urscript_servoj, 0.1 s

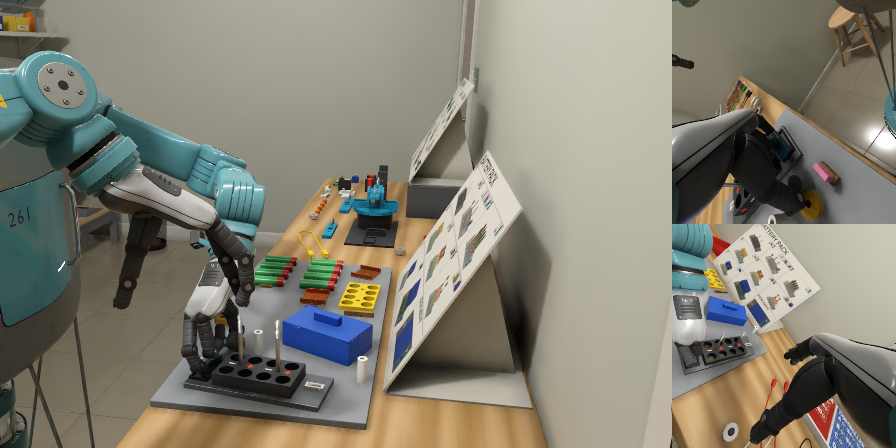R joints 102 76 -80 134 74 -72 46, 437 -265 196, 0 0 -100, 97 25 0, 96, tips 15 -12 123, 21 106 124, 4 106 125. L joints 73 12 -79 91 78 -60 -37, 428 -87 22, 16 -3 -99, 29 96 2, 38, tips 15 -12 112, 14 -87 113, 6 -44 74. Torso joints 283. Camera 611 -827 442, -3 96 -28, 100 4 2
servoj([1.7821, 1.3240, -1.4003, 2.3356, 1.2855, -1.2633, 0.8110]) # right
rq_move(0) # right
set_thumb([0.015, -0.012, 0.123]) # right
set_index([0.021, 0.106, 0.124]) # right
set_middle([0.004, 0.106, 0.125]) # right
servoj([1.2721, 0.2157, -1.3830, 1.5958, 1.3592, -1.0524, -0.6503]) # left
rq_move(153) # left
set_thumb([0.015, -0.012, 0.112]) # left
set_index([0.014, -0.087, 0.113]) # left
set_middle([0.006, -0.044, 0.074]) # left
set_torso([0.283])

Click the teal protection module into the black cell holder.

servoj([1.7814, 1.3237, -1.4008, 2.3335, 1.2856, -1.2621, 0.8095]) # right
servoj([1.2857, 0.2033, -1.3841, 1.5770, 1.3748, -1.0794, -0.6476]) # left
rq_move(145) # left
set_thumb([0.015, -0.009, 0.116]) # left
set_index([0.014, -0.088, 0.119]) # left
set_middle([0.006, -0.043, 0.074]) # left
